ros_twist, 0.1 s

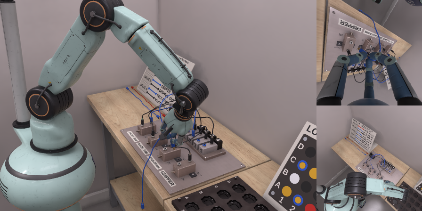R 304 -282 177, 11 52 -85, 19 83 53, 7, tips 0 -15 146, 9 4 147, -9 5 147. Camera -279 -1015 755, 53 73 -44, 81 -59 -2

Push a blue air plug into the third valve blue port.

twist: {linear: {x: 0.046, y: -0.024, z: -0.060}, angular: {x: 0.40, y: -0.11, z: -0.03}}
gripper: {position: 0.004}
thumb: {thumb_x: 0.000, thumb_y: 0.000, thumb_z: 0.000}
index: {index_x: 0.000, index_y: 0.000, index_z: 0.000}
middle: {middle_x: 0.000, middle_y: 0.000, middle_z: 0.000}
